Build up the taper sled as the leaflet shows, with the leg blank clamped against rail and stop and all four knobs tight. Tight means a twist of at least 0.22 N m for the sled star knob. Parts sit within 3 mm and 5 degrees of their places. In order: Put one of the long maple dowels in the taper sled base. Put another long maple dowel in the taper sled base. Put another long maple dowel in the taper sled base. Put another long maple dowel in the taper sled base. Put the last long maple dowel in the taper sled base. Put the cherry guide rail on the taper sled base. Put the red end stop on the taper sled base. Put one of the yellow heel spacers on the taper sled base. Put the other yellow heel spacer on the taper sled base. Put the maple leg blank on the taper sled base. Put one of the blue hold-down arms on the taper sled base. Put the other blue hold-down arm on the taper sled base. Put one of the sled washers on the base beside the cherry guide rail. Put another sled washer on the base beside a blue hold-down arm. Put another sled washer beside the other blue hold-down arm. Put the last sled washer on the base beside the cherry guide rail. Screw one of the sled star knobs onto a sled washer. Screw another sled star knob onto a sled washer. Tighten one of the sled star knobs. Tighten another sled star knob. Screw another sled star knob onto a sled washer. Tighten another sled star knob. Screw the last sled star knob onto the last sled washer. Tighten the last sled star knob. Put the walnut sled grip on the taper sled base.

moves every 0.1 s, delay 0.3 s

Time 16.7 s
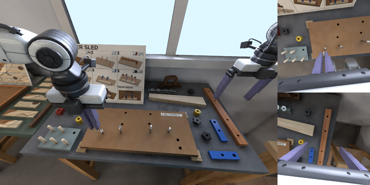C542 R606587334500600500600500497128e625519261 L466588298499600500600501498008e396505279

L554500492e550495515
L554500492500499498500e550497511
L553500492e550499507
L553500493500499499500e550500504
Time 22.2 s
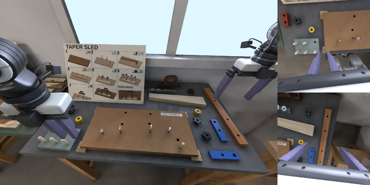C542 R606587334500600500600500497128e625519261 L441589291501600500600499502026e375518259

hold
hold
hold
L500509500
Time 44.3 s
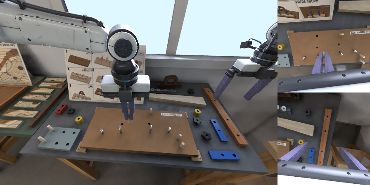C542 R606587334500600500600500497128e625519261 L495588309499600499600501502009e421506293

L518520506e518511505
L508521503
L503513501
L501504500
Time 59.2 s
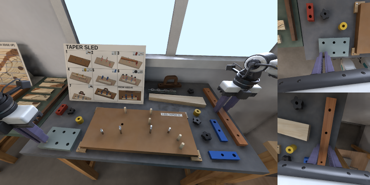C542 R605612334500600500600500496031e626528264 L410604293500600500600500502009e364540234

L500485500
L500491500
R500500500
hold
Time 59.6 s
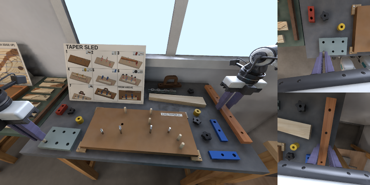C542 R605606334500600500600500496031e626525263 L410598293500600500600500502009e364539235

hold
L516499504
L533498509e506477529
L543497511
L546496512
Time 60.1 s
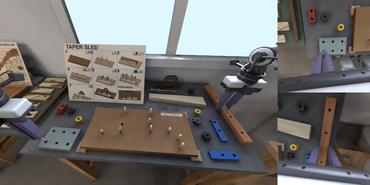C542 R605606334500600500600500496031e626525263 L411597294500600500600500503009e364539235

L548497512
L548497512
L549497513e530476542
L549497512e534478540
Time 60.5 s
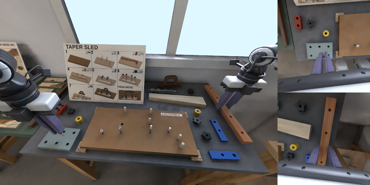C542 R605606334500600500600500496031e626525263 L430595299499600500600501502009e369527251

L548497512e536482537
L548496513e538486534
L548496513e540489531
L548497513e541491528
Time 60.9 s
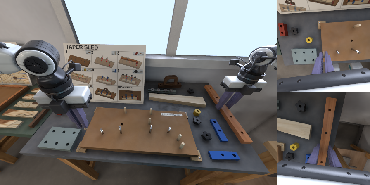C542 R605606334500600500600500496031e626525263 L451594304499600500600501502009e382516271

L547498512
L543501510
L529509507
L514515504
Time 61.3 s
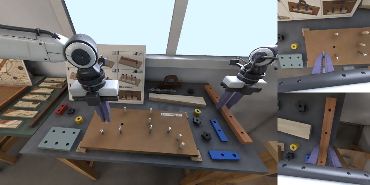C542 R605606334500600500600500496031e626525263 L472593310499600500600501503009e400510285

L504511502
hold
hold
hold
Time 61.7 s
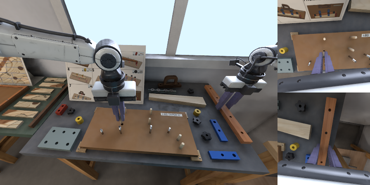C542 R605606334500600500600500496031e626525263 L483597312500600499600500503009e413511292

L500503500
L500507499500501500500
L500508499
L500507500
L500509500
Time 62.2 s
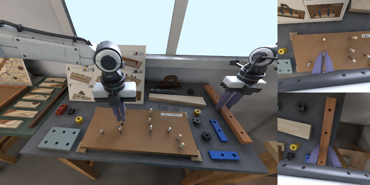C542 R605606334500600500600500496031e626525263 L483598312500600500600500503009e413512293

L500510500
hold
hold
R491485498500504500500 L499501500500500500514
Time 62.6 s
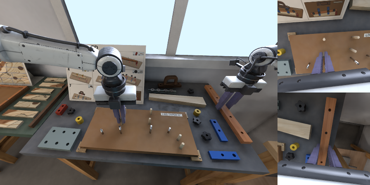C542 R605606334500600500600500496031e626525263 L483601312500600500600500502009e413514294

R481472495500508500500 L499501500500500500509
R467473490500513500500
R456483487499517500500
R451490485499519500500e491487507
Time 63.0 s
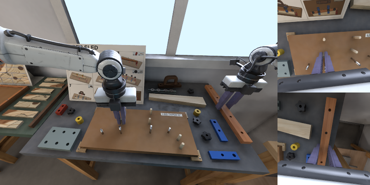C542 R604603334500600500600500493031e626524263 L483603312500600500600500502009e413514294

R449493485500520501500e489487509
R450495485500520501500e487488511 Le502496499
R450495485500520501500e485487513 L500496500
R450495485500521501500e482486515 L501481500
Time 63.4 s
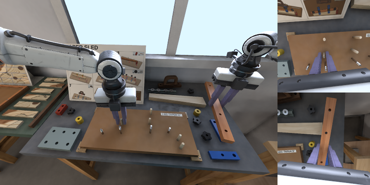C542 R586595328501600500595499470031e623518264 L483603312500600500600500502018e413515294

R449494485500521501500e479486516 L497467501500500500524
R449494485500520501500e475485517 L480471505
R449494485499520501500e473485517 L463483510500501500500
R449494486499520501500e470485516 L453496514500502500500
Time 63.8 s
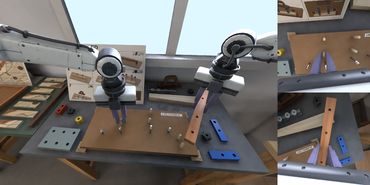C542 R564593322501600500581500441031e617512270 L483599312500600500600500502018e413512293

R450494485500520501500e467485515 L449503515500503501500
R450494485500520501500e465485514 L448506514500503501500
R450494485500521501500e461485513 L449506514500502500500
R450494486500521500500e459485510 L449507515500502501500
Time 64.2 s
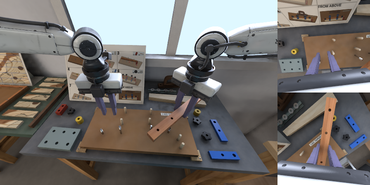C542 R542590315501600500559499419031e604505277 L469591316500600500600500500041e401511286

R450494486500520500500 L449506515500502501500
R451495486500519501500 L449506514500502501500
R454497486500518501500 L448506515500502501500
R467505490500514501500 L449506515500502501500
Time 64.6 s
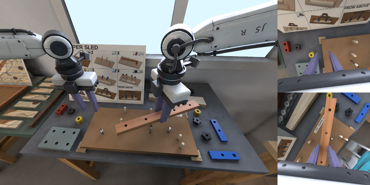C542 R519588308501600500531500405031e586498283 L446594323500600500600500496042e387516277

R481512494500508501500 L449506515500502501500e488507486
R492510498 L451506515501502500500e491504488
R498503500500501500500 L454507514501502500500e493506491
L466512509
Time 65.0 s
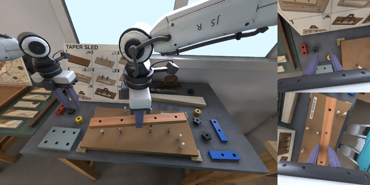C542 R500587303501600500505500400031e569495285 L423596329500600500600500493042e379523269

L481517505
L492512502
L498504501
hold
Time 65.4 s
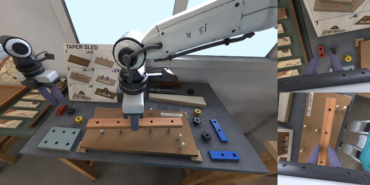C542 R498590302500600500502500400031e567496286 L404600335501600500600499490042e376525265

hold
hold
hold
L501499501
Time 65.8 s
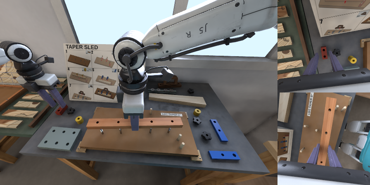C542 R498590302500600500502500400031e567496286 L402603335500600500600500490042e375526265

hold
L501500500
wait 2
R500504499 L500508499500501500500
R501507499 L500517499
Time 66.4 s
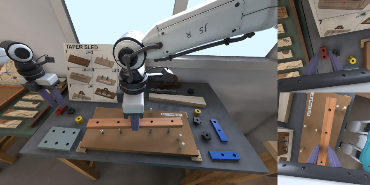C542 R498590302500600500502500400031e567496286 L402603335500600500600500490042e376526266

R501508500 L500519499
R500506500 L500516500
R500503500 L500510500
R500501500
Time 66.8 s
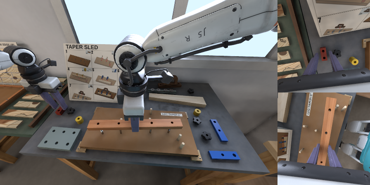C542 R498592302500600500502500400031e567497286 L402608335500600500599500489042e376528266

hold
L500499500500500500460
L500499500500500500460
L500500500500500500460
hold
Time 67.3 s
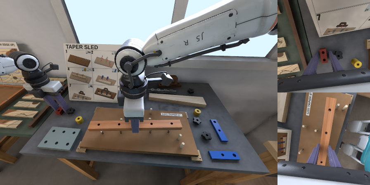C542 R498593302500600500502500400031e566497287 L402611335500600500599500489042e375529266

L500500500500500500477
hold
L500498500
L500488500
L500480500
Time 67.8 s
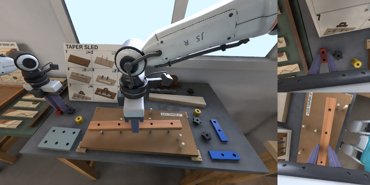C542 R498593302500600500502500400031e566497287 L402611335500600500599500489023e375529266

L500485500
hold
L500500500
hold
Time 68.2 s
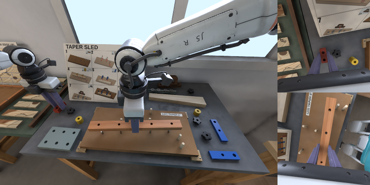C542 R498593302500600500502500400031e566497287 L402606335500600500599500489023e375528266

hold
hold
hold
L499500500
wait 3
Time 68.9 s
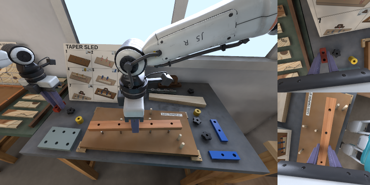C542 R498593302500600500502500400031e566497287 L402605335500600500599500489023e375528265

R500506500e498499500
R500512500
R500511500
R500507500
R500503500
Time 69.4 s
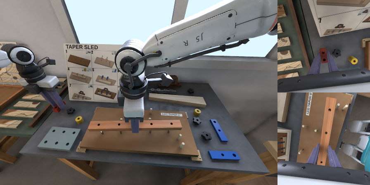C542 R498594302500600500502500400031e566497287 L402605335500600500599500489023e375528265

R500501500
hold
hold
R500509500
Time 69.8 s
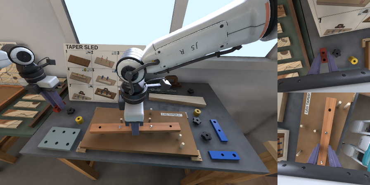C542 R498598302500600500502500400031e565499288 L402605335500600500599500489023e375528265

R500517500
R500518500
R500515500
R500508500
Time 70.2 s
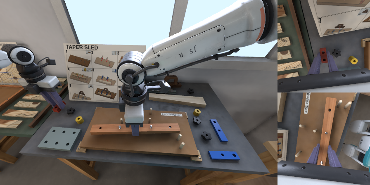C542 R498601302500600500502500400031e565500289 L402605335500600500599500489023e375528265

hold
hold
R500501500500500500515
R500501500500500500510
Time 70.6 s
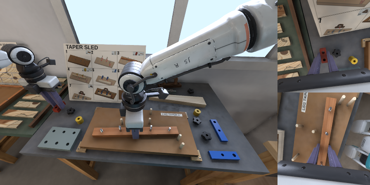C542 R498606302500600500502500400031e563502290 L402605335500600500599500489023e375528265

hold
hold
R500491500 L503491499
R501474500 L509475497
R510464502500498501500 L520466494e503485499
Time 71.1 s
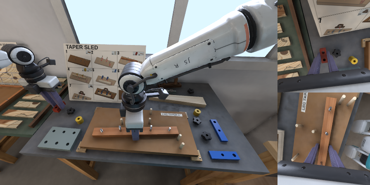C542 R498606302500600500502500400041e563502290 L402605335500600500599500489023e375528265

R525466507500494500500 L533469489499499500500
R538476511500491500500e538492489 L543479486499498501500
R545487512500489500500e542498489 L549489485
R548494513500488500500e543504489 L550495484500499499500
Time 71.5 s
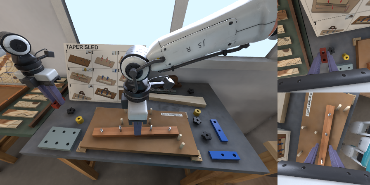C542 R502594303500600500504500400041e568498288 L409595333500600501599500490023e376524265

R549496514500488499500 L550498484500499499500
R549496513500488499500 L551499484499499499500
R549497513500488499500 L551499483499499499500
R549497514500489499500 L551499484500499499500e522488518
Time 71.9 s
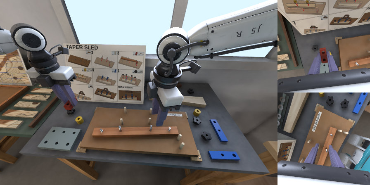C542 R522589308499600500521501402041e586498283 L430590326499600501600501492023e380519269

R549496514500489499500e531510482 L550500484500498499500e526486519
R549495514500488499500e528509481 L550499484e529488520
R549495514500488499500e526511482 L550499483e532489520
R549496513500488499500e523512483 L551499484500499499500e535490520
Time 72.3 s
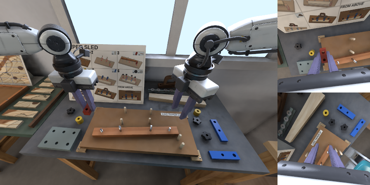C542 R543587315499600500538501408041e604503276 L452590319499600500600501494023e389514277

R549497513500488499500e520511484 L550499484e538491519
R549496514500489499500e517511485 L550500484500499499500e540492517
R549496514500489499500e515510487 L550500484500498499500e542492514
R548496513500488499500e512509489 L551499484e544493512
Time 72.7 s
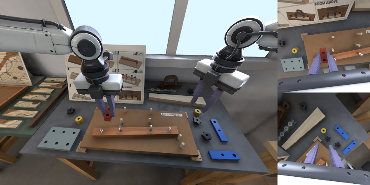C542 R565585320499600500555500416041e616508267 L475589312499600500600501496023e403509286

R547496513500488500500e509508491 L550499484500499499500e545495510
R539502511500490500500 L550499484500499499500e546497507
R526511507500494499500 L550499484500499499500e547498504
R513513504 L550499484500499499500e548500501
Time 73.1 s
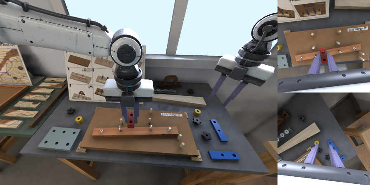C542 R587584327499600500569500427041e623513261 L497589305499600500600501498023e423505293

R504507502501499499500 L550499484500499499500e548501498
L550500484500499499500e547503495
L548500484500498499500e546504492
L539506488
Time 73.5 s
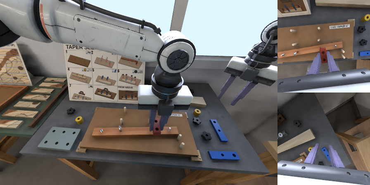C542 R597587329500600500574500433041e625516260 L519589298499600500600501500023e444504295

L523514493
L510515497
L503508500
hold
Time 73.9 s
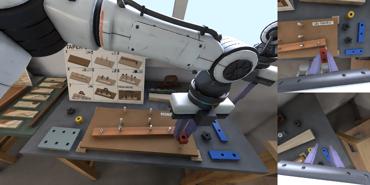C542 R597587329500600500575500433041e625516260 L538591291499600500600501502023e464506292

L499500500
hold
hold
L500503501
L501506501
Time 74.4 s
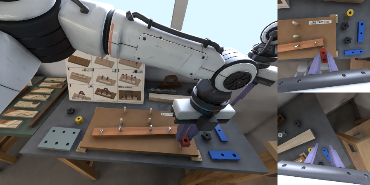C542 R597587329500600500575500433041e625516260 L540594291500600500600500502023e467509292

L501507500
L500506500
hold
L500501500
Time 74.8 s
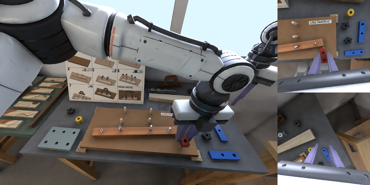C542 R597587329500600500575500433041e625516260 L540595291500600500600500502023e467510293

hold
hold
L500510500
L500519500
L500521500
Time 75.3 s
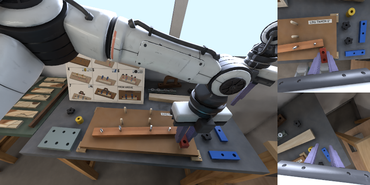C542 R597587329500600500575500433041e625516260 L540597291500600500600500502023e467510293

L500517500
L500509500
L500503500
R500500500
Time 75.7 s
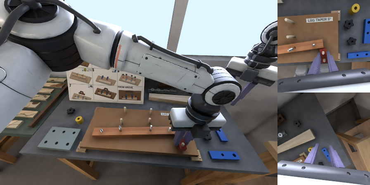C542 R597587329500600500575500433041e625516260 L540604291500600500600500502023e468514294

hold
L500502500500500500514
L500502500500500500509
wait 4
R498500500500499500505 L500496500e501495498
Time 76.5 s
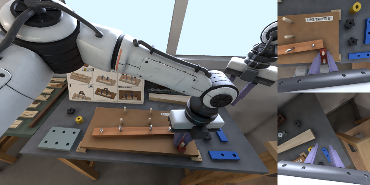C542 R596587329500600500575500433041e625516260 L540605291500600500600500501030e469515294

R489505501500492500500 L500481500e498487496
R478511501500485500500 L497467501500500500514
R468516501500479500500 L482465505
R463518501500476500500 L467471509
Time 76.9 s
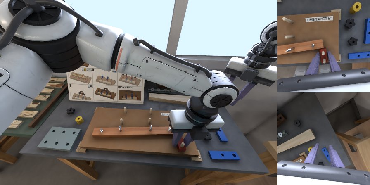C542 R596588329500600500576500435041e625516260 L540604291500600500600500501032e469514294

R465519501500477500500 L457483511
R470519501500480500500 L452494512e454490503
R481519501500487500500 L450499513
R490517501500493501500 L449499513
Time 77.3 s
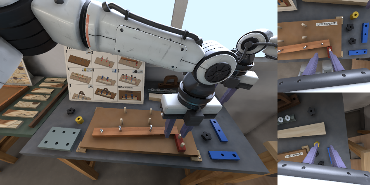C542 R582595330500600500593500463046e622517266 L530591294500600500600500502046e459507294

R496510500 L450500513
R500503500 L450500513
L449500513e454501490
L449500513
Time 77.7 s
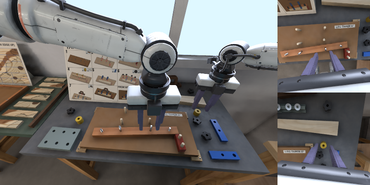C542 R574602330500600500598500480046e618519271 L508590299501600500600499501046e437504295

R500500500 L450500513
L450500513
L450499513e460507481
L450499513e463508479
